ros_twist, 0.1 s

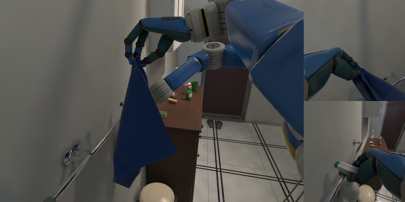R 718 -60 351, 70 10 -71, 14 -99 0, 19, tips 14 27 125, 19 61 125, 4 62 125. L 541 227 627, 58 8 -81, -80 -11 -58, 2, tips 15 -37 124, 22 -52 126, 4 -55 124. Base. Camera 341 625 715, 35 -85 -39, -93 -38 -2

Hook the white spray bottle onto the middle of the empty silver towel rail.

right_twist: {linear: {x: 0.000, y: 0.000, z: 0.000}, angular: {x: 0.00, y: 0.00, z: 0.00}}
right_gripper: {position: 0.025}
right_thumb: {thumb_x: 0.002, thumb_y: -0.027, thumb_z: 0.002}
right_index: {index_x: 0.007, index_y: 0.024, index_z: 0.002}
right_middle: {middle_x: 0.000, middle_y: 0.024, middle_z: 0.001}
left_twist: {linear: {x: 0.000, y: 0.000, z: 0.000}, angular: {x: 0.00, y: 0.00, z: 0.00}}
left_gripper: {position: 0.000}
left_thumb: {thumb_x: 0.000, thumb_y: 0.000, thumb_z: 0.000}
left_index: {index_x: 0.000, index_y: 0.000, index_z: 0.000}
left_middle: {middle_x: 0.000, middle_y: 0.000, middle_z: 0.000}
cmd_vel: {linear: {x: 0.000, y: 0.000}, angular: {z: 0.00}}
